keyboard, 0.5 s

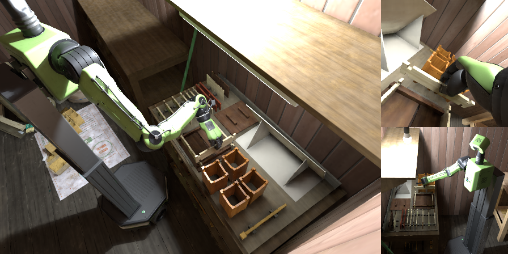R 54 894 562, 7 98 -19, 50 -20 -84, 5, tips 15 36 125, 25 56 126, 7 57 125, -10 38 59. Base. Camera 1054, -6 80 60, 100 8 0

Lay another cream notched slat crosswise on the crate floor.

> d2 f18 w7 i2 e1 x5
